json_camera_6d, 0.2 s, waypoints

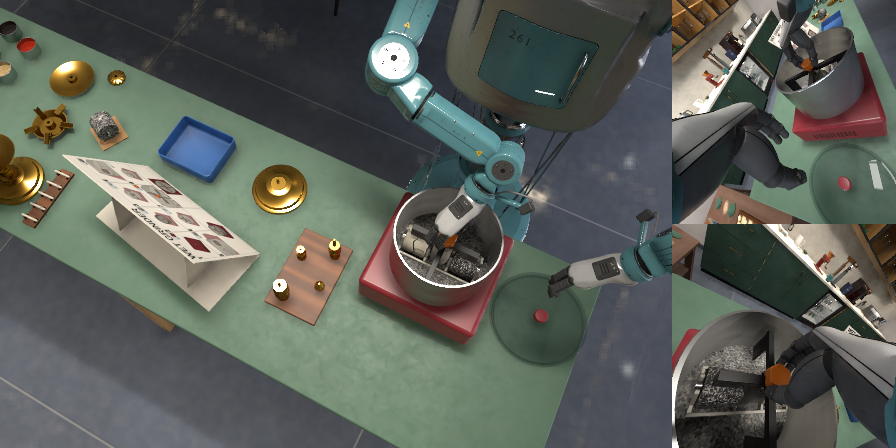R 238 29 1198, 2 40 91, -84 50 -20, 31, tips 16 22 124, 22 68 125, 5 68 125. L 470 122 1117, 2 40 92, 99 -15 5, 55, tips 15 -11 125, 21 -82 126, 5 -82 126. Base. Camera 1360, -2 -40 -92
{"right": {"position": [0.238, 0.029, 1.198], "rotation": [0.537, 0.768, -0.349, -0.844, 0.496, -0.205], "gripper": 0.031, "thumb": [0.016, 0.022, 0.124], "index": [0.022, 0.068, 0.125], "middle": [0.005, 0.068, 0.125]}, "left": {"position": [0.470, 0.122, 1.117], "rotation": [-0.155, -0.903, 0.400, 0.988, -0.148, 0.048], "gripper": 0.055, "thumb": [0.015, -0.011, 0.125], "index": [0.021, -0.082, 0.126], "middle": [0.005, -0.082, 0.126]}, "base": [0.000, 0.000, 0.000]}

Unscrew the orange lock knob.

{"right": {"position": [0.237, 0.028, 1.198], "rotation": [0.670, 0.675, -0.310, -0.742, 0.618, -0.260], "gripper": 0.016, "thumb": [0.019, 0.059, 0.110], "index": [0.020, 0.044, 0.117], "middle": [0.005, 0.056, 0.120]}, "left": {"position": [0.471, 0.122, 1.117], "rotation": [-0.155, -0.903, 0.401, 0.988, -0.148, 0.048], "gripper": 0.056, "thumb": [0.015, -0.011, 0.125], "index": [0.021, -0.082, 0.126], "middle": [0.005, -0.082, 0.126]}, "base": [0.000, 0.000, 0.000]}
